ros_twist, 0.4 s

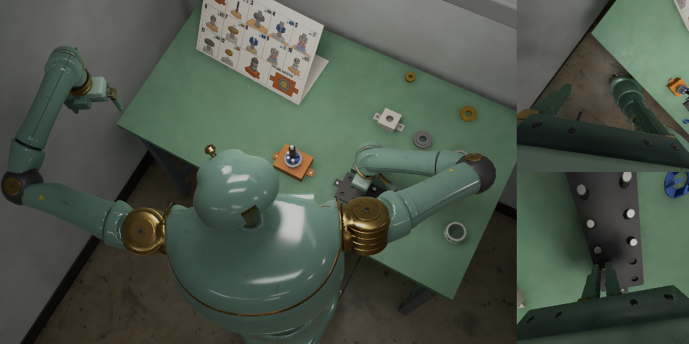R 283 -292 885, 0 0 -100, -87 50 0, 10. L 394 419 1250, 0 0 -100, 0 -100 0, 110. Base. Camera -265 -117 2548, 34 8 -94, 0 -100 -9

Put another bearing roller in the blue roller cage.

right_twist: {linear: {x: 0.001, y: 0.002, z: 0.027}, angular: {x: 0.00, y: 0.00, z: 0.00}}
right_gripper: {position: 0.000}
left_twist: {linear: {x: 0.000, y: 0.000, z: 0.000}, angular: {x: 0.00, y: 0.00, z: 0.00}}
left_gripper: {position: 0.110}
cmd_vel: {linear: {x: 0.000, y: 0.000}, angular: {z: 0.000}}
